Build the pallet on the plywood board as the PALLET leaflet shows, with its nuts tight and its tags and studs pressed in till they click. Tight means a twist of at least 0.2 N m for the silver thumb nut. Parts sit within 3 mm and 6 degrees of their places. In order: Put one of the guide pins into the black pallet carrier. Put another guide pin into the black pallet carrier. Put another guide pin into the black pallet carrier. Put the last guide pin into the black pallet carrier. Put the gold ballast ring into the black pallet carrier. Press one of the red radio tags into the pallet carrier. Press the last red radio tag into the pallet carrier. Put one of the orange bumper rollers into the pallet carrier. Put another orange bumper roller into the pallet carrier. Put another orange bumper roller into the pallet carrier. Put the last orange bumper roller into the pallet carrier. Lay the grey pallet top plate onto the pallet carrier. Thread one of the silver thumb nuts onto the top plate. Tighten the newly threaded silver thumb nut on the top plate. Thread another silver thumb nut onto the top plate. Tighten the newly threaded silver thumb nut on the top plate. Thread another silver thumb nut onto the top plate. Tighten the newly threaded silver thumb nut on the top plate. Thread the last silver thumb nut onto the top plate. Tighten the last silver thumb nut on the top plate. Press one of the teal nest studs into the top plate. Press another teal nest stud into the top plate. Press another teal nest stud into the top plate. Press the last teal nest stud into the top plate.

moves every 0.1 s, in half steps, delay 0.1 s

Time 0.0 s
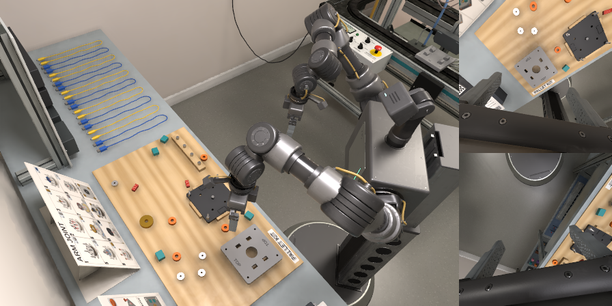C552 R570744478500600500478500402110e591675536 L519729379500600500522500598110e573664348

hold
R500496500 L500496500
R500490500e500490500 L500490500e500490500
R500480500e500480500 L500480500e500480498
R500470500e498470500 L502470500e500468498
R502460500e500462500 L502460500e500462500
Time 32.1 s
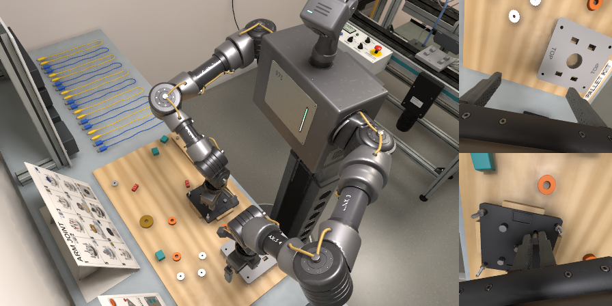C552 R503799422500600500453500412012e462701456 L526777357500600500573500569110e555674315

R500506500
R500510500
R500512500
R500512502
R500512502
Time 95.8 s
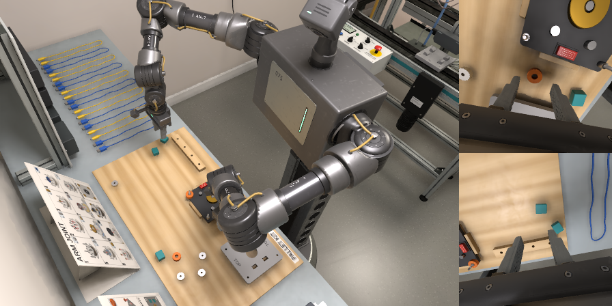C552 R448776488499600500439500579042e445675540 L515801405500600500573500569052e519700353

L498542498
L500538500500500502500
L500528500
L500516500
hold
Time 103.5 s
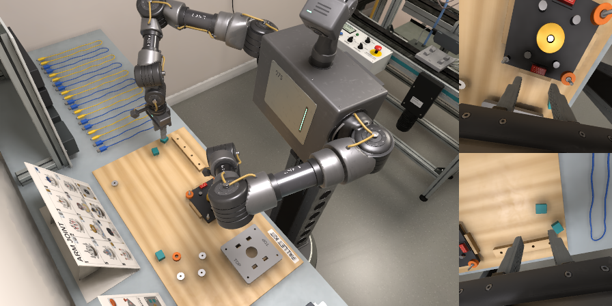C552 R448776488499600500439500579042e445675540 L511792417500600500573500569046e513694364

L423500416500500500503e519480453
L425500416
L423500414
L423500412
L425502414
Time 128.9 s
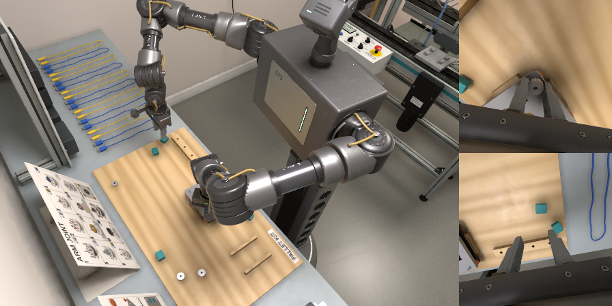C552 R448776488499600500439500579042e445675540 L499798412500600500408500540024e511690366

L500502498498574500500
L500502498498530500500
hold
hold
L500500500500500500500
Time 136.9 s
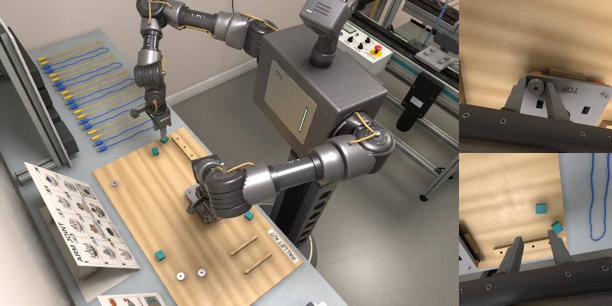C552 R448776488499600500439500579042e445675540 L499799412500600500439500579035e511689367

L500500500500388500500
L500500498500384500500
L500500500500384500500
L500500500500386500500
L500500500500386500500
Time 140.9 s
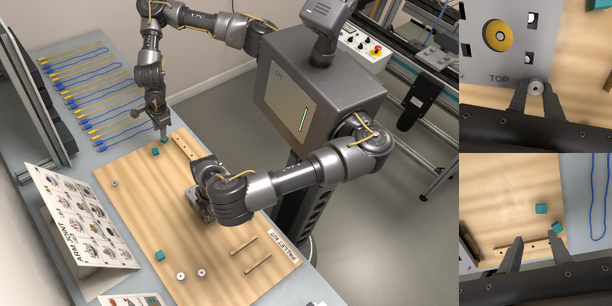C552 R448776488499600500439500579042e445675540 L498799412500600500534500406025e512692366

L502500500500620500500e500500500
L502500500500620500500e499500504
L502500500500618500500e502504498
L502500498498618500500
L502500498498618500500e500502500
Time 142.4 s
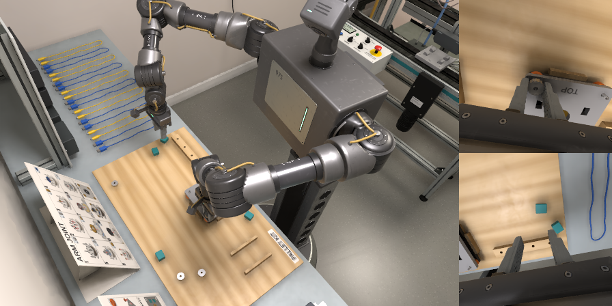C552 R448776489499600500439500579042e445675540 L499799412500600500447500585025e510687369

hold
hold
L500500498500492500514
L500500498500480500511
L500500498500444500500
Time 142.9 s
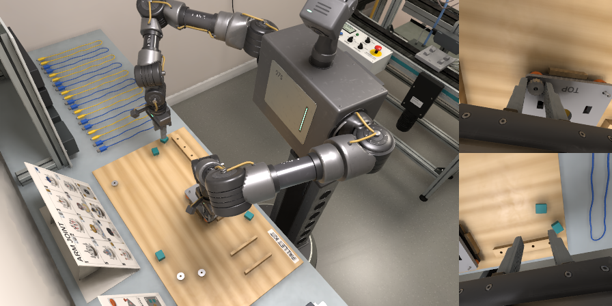C552 R448776488499600500439500579042e445675540 L499799412500600500445500583036e510687369

L500500500500408500500
L500500502500388500500
L500500500500386500500
L500500500500384500500
L502500500500382500500
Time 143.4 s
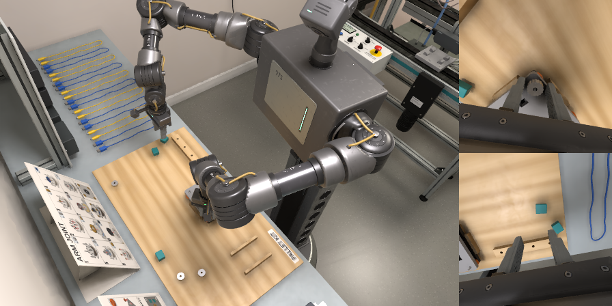C552 R448776488499600500439500579042e445675540 L498799412500600500400500504036e513695364

L500500500500384502500
L500500500500384500500
L500500500500384500500
L502500500500386500500
L502500500500386500500
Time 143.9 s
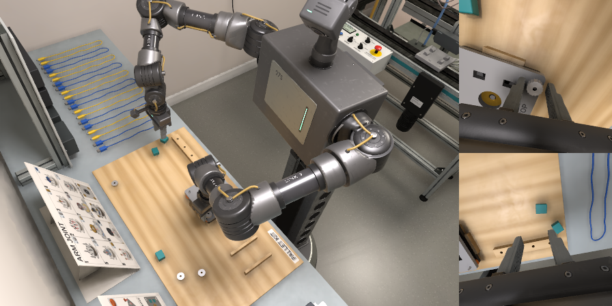C552 R448776488499600500439500579042e445675540 L499799412500600500444500417036e516703361

L500500500500386500500e500504502
L500500500500384500500
L500498502500384500500e497496505
L502500500500384500500e498498502
L500498500500386500500e496492503
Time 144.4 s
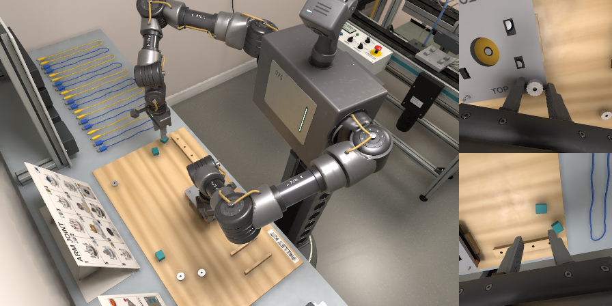C552 R448776488499600500439500579042e445675540 L499799412500600500542500409036e517704360

L500500500500384500500e498498502
L500500500500382500500e500504502
L500500500500382500500e500502502
L500500500500384500500e500500500
L500500500500384500500e498494500
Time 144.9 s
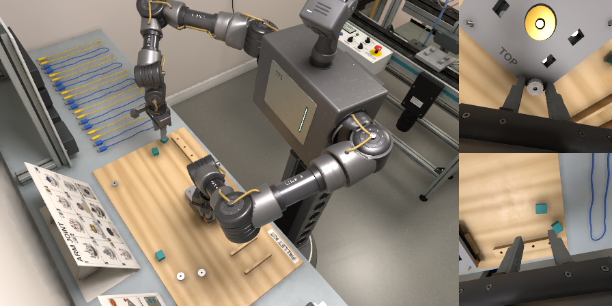C552 R448776488499600500439500579042e445675540 L498799412500600500599500488036e517704361

L502500500500384500500
L500498500500384500500e500498500
L500500500500384500500e500500500
L500500500500384500500e496490501
L502502500500388500464
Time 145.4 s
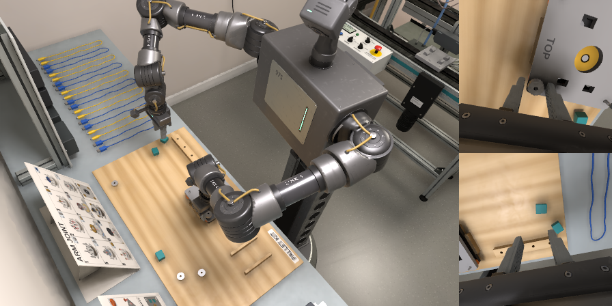C552 R448776488499600500439500579042e445675540 L499799412500600500562500579036e517704361

L500498500500422500500e502502498
hold
L500500498500532500500
L500502500500586500500
L500502500500614500500e489474508
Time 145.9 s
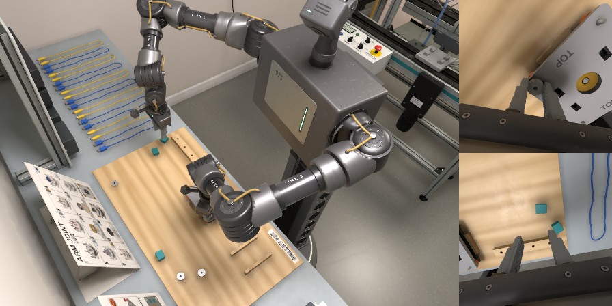C552 R448776488499600500439500579042e445675540 L498799412500600500556500583024e516703361

L500500500500620500500
L500500500500620500500e486464512
L500502500500620500500
L502502500500620500500
L502502500498618500500
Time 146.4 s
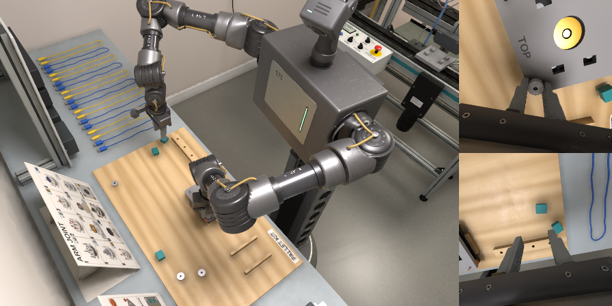C552 R448776488499600500439500579042e445675540 L498799412500600500600500503024e514696363

L502500500498618500500
L502500500500620500500e494486511
L502500500500620500500e500500500
L502500500500620500500e500500500
L502500500500618500500e500500500
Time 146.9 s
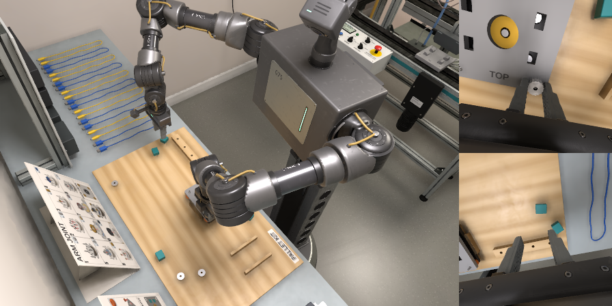C552 R448776488499600500439500579042e445675540 L498799412500600500544500410024e512692365

L502502500500620500500e499500504
L502500500498618500500e500502500
L502500500498618500500e500500500
L502500500500618500500e502506498
L502500500500620500500
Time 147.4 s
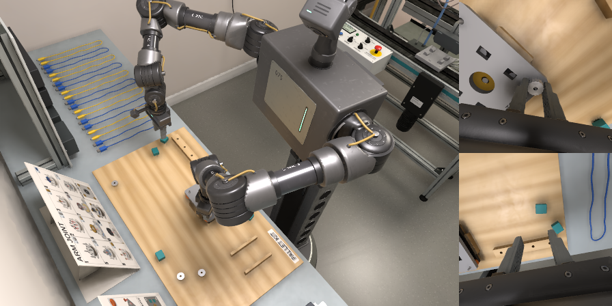C552 R448776488499600500439500579042e445675540 L498799412499600500444500417024e512692365

L502502500498618500500e500500500
L502502500498620500500e500504502
L502500498498618500500e502506498
L502500498500620500500e500500500
L502500498500620498500e500502500
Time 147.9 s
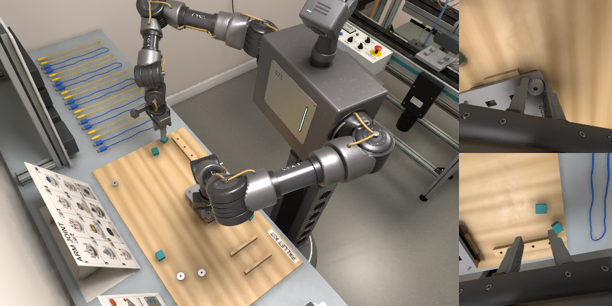C552 R448776488499600500439500579042e445675540 L498799412499600500400499507024e512692366

L502500500500620500500
L502500500500618500500
L500500500498610500500
L500500498498572500500
L500500498500530500500
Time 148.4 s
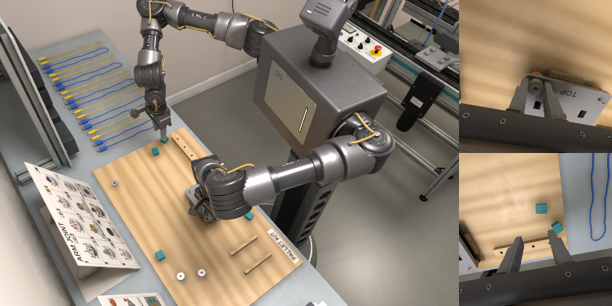C552 R448776488499600500439500579042e445675540 L499799412499600500443500582024e510688368

hold
hold
hold
L500500500500492500514
L500500500500480500511
L500500500500444500500
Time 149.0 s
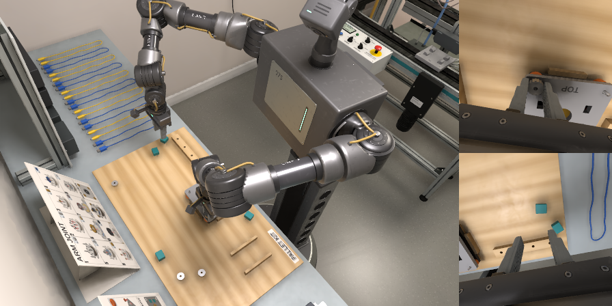C552 R448776488499600500439500579042e445675540 L499799412500600500445500583024e510688368

L500500500500410500500
L502500500500390500500
L502500500500384500500
L500500500500382500500
L500500500500384500500
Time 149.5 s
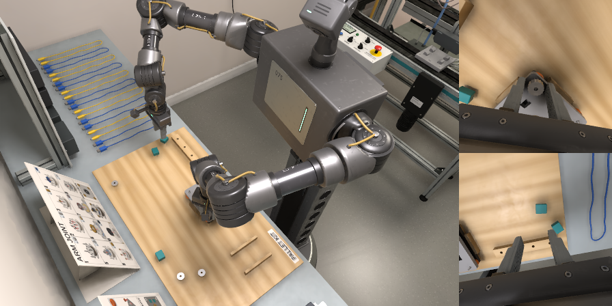C552 R448776488499600500439500579042e445675540 L499799412500600500401500515035e513695364

L500500500500384500500
L502500500500384500500
L500500498500384500500
L500500500500384500500
L500502500500384500500e510524497
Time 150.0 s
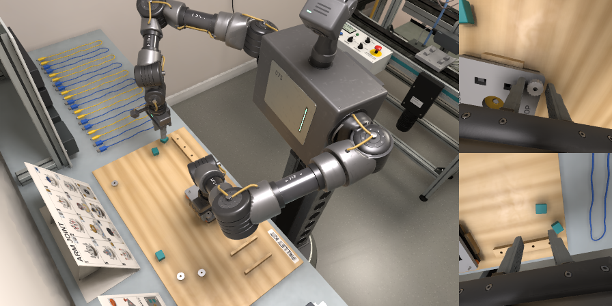C552 R448776488499600500439500579042e445675540 L499799412500600500436500423035e516703361

L500500500500384500500e502504500
L500500500500384500500
L500500500498384500500e498500502
L502500500500384500500e498498502
L500498500500384502500e496492503
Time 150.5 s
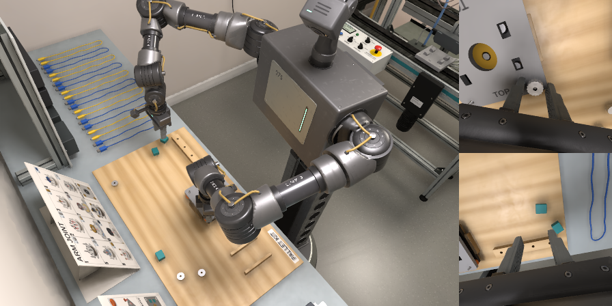C552 R448776488499600500439500579042e445675540 L499799412500600500523500403035e517705360

L500500500500384500500e500498500
L500500500500386500500e500504502
L502500500500384500500e500500500
L502500500500382500500e500500500
L500500500500384500500e498496502
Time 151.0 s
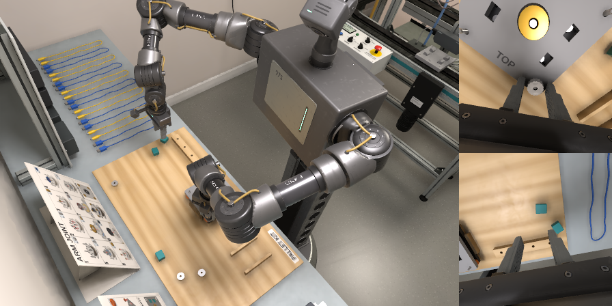C552 R448776488499600500439500579042e445675540 L499799412500600500598500478035e517704361

L500500500500384500500
L500500500500384500500e498496500
L500500500500382500500
L500498500500384500500e496492503
L502500500502390500465e500496498
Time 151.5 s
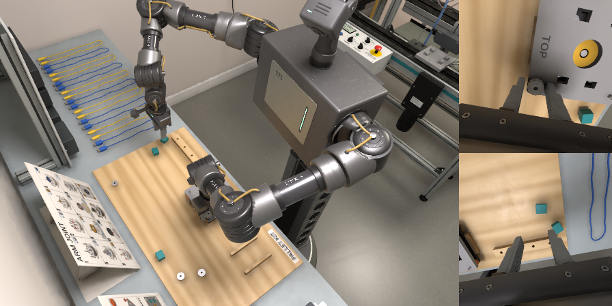C552 R448776488499600500439500579042e445675540 L498799412500600500569500572035e517704361

L500500500500424500500
hold
L500500500500528500500
L500500500500580500500
L500500500500606500500
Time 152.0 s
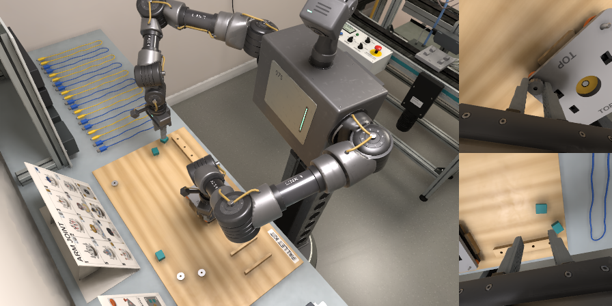C552 R448776488499600500439500579042e445675540 L499799412500600500546500589024e516703361

L500500500500612500500e489472508
L500500500500612500500
L500500500500614500500
L500500500500614500500e486468516
L500500500500612500500
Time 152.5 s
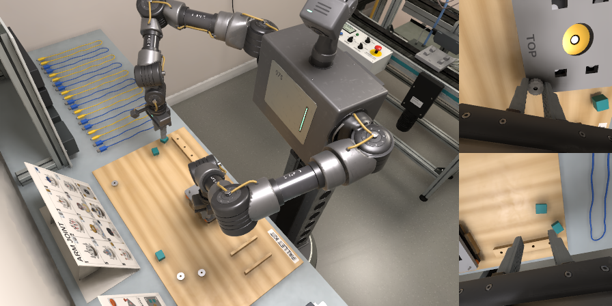C552 R448776488499600500439500579042e445675540 L498799412500600500599500510024e513696364

L502500500500612500500
L502500500500612500500e495488507
L502500500500612500500
L502500500500612500500e500500500
L502500500498612500500
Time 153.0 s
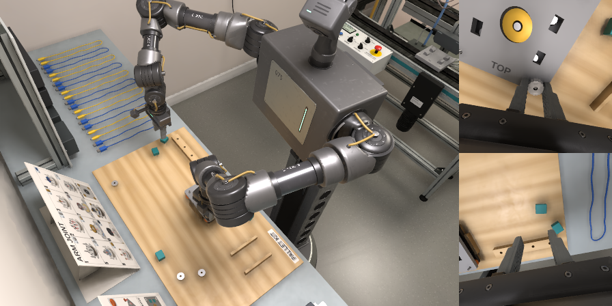C552 R448776488499600500439500579042e445675540 L498799412500600500564500423024e512692366

L502500500498614500500e502506498
L502500500500612500500
L502500500500612500500e503504493
L502500500500612500500
L502500500500612500500e502504498
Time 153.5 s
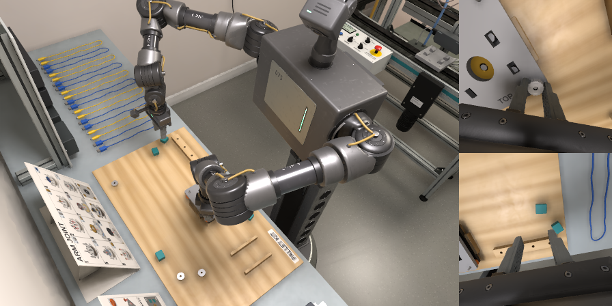C552 R448776488499600500439500579042e445675540 L498799412500600500471500404024e512692366

L502500500500612500500e500500500
L502500498500608500500e503504493
L502500498498590500500e502504498
L502500498498572500500
L502500498500562500500
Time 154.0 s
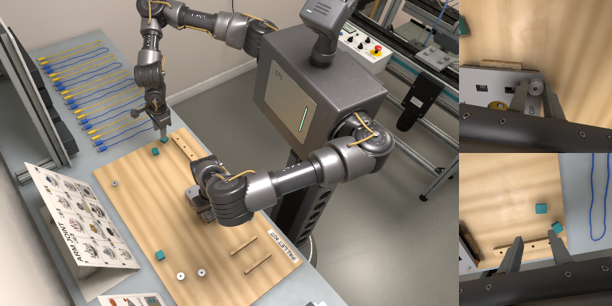C552 R448776488499600500439500579042e445675540 L498799412500600500408500461024e512692366

L502500500500560500500e502506498
L502500500500558500500
L502500500500558500500
L502500500500558500500e497494507
L502498502500558500500e500506502
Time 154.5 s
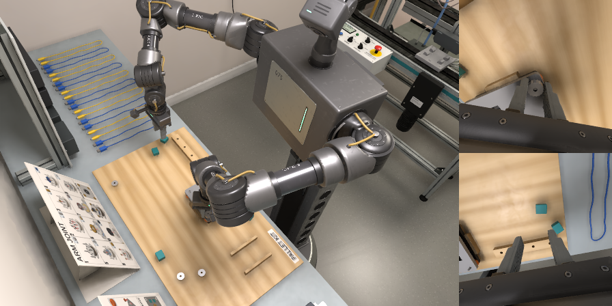C552 R448776488499600500439500579042e445675540 L498799412499600500401499511025e512691366

L502498502500558500500
L502498500500558500500
L502500500500558500500
L502500500500554500500
L502500500500536500500
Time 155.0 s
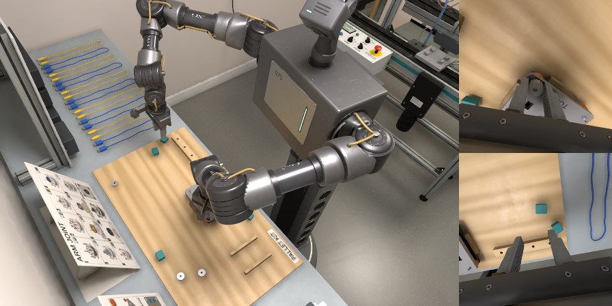C552 R448776488499600500439500579042e445675540 L498799412499600500418499557025e511690367

hold
hold
hold
L502498498498524500500
L502498498498542500500
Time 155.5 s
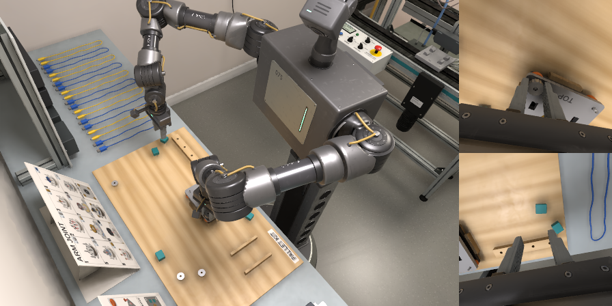C552 R448776488499600500439500579042e445675540 L498799412500600500425499566024e511689367

L502498500500534500500
L502500500500516498500
hold
hold
hold
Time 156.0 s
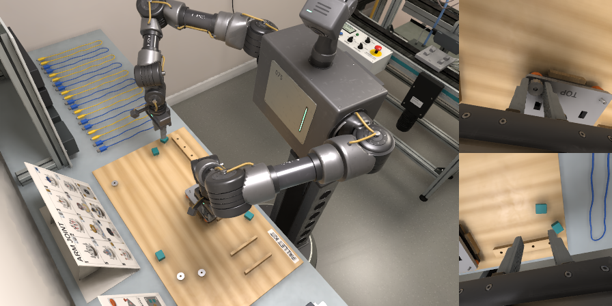C552 R448776488499600500439500579042e445675540 L498799412500600500438500579025e510688369

L502500500500524500500
L502500500500544500500
L502498500500536500500
L502498498500516500500
hold
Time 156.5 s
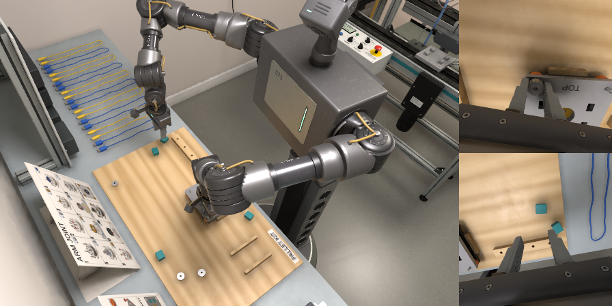C552 R448776488499600500439500579042e445675540 L499799412500600500455500589025e510687369

hold
L500498498500494500515
L500498498500480500511
L500498498500444500500
L500500500500412500500
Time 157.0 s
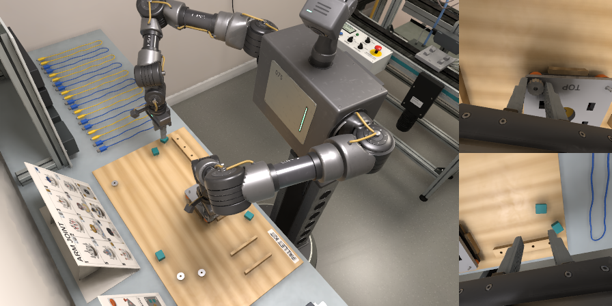C552 R448776488499600500439500579042e445675540 L499799412500600500448500585036e510688368

L500502502500418500500
L500500502500442500500
L500500500500458500500
L500500500500462500500
L502500500500462500500
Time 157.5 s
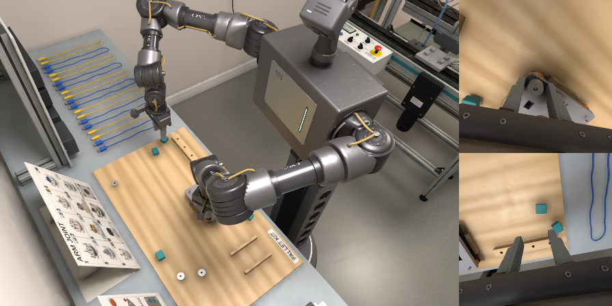C552 R448776488499600500439500579042e445675540 L498799412500600500410500543036e512692366

L502500500500456500500
L502500500500430500500
L500500500500402500500
L500500500500388500500
L500500500500384500500
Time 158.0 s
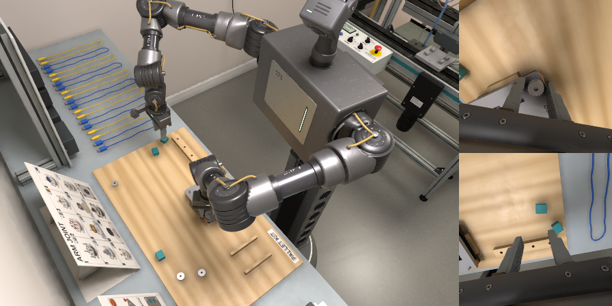C552 R448776488499600500439500579042e445675540 L499799412500600500401500483036e514697363

L500500500500382500500
L500500500498388500464
L500500500500422500500
L500500500500462502500
L502500500500498500500
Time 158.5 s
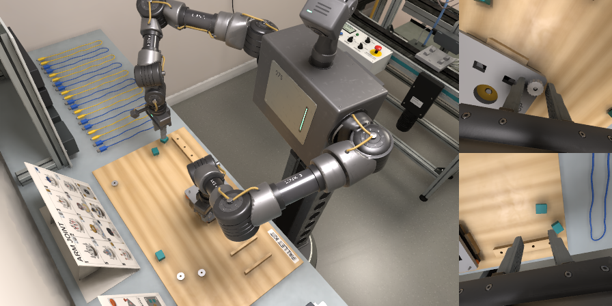C552 R448776488499600500439500579042e445675540 L498799412500600500446500416035e516703361

L502500500500522500500
L500500500500534500500
L500500500500538500500
L500500500500536500500
L500500500498536500500
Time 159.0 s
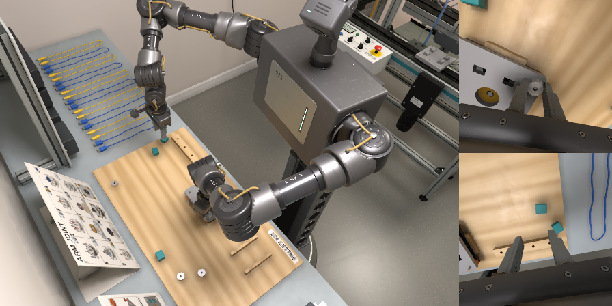C552 R448776488499600500439500579042e445675540 L498799412500600500432500427024e516702361

L502500500498538500500
L502500500500540500500
L502500502500538500500
L502500502500538500500
L502500502500538500500
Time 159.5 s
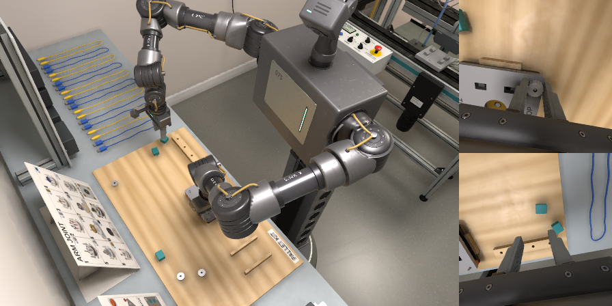C552 R448776488499600500439500579042e445675540 L498799412500600500414499448025e515700362

L502500502500536500500
L503498504500536500500
L502498502500536500500
L502498502502536498500e493482507
L504500501500538498500
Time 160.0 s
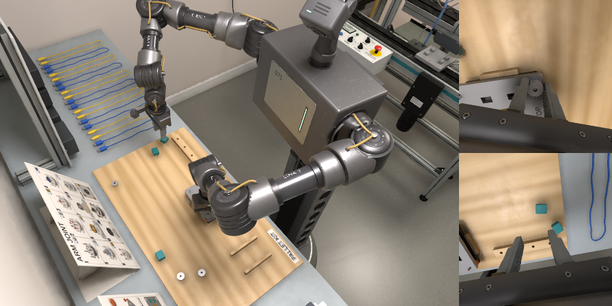C552 R448776488499600500439500579042e445675540 L498799412499600500403499477025e514698363

L504500501500538500500
L504498501500538500500
L504498501500536500500
L502498502500534500500
L502500500500522500500
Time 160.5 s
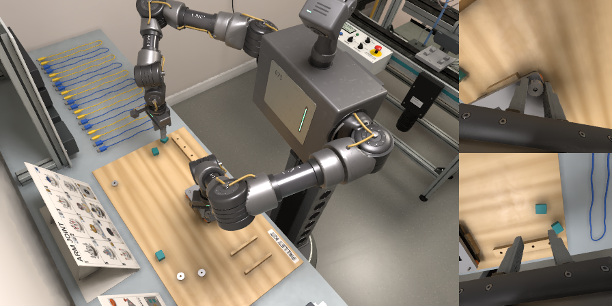C552 R448776488499600500439500579042e445675540 L498799412499600500400500509025e513694364

hold
L502500500500502500500
hold
hold
L502500500500522500500
L502500500500542500500
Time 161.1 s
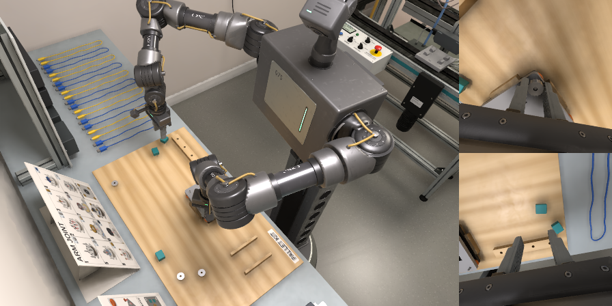C552 R448776488499600500439500579042e445675540 L498799412499600500402500518024e512694365

L502500500500536500500
hold
hold
hold
L502498500500502500514
L502498500500502500511
